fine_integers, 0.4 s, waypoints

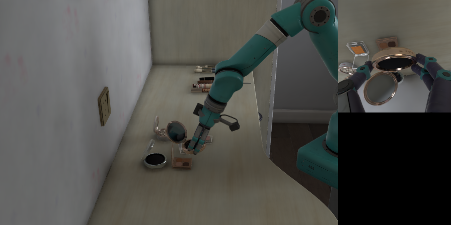R 426 -267 90, 29 -28 -92, 77 64 5, 60, tips 0 -39 122, 10 37 123, -10 33 123. Camera 1127 541 750, -53 -71 -46, -78 62 -4
42623,-26683,8952,11741,24776,-1801,6039,0,-3942,12201,967,3735,12306,-967,3340,12294

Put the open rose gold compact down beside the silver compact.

43532,-40663,8378,5342,26656,-455,4568,0,-2507,12045,967,2305,12132,-967,2587,12192
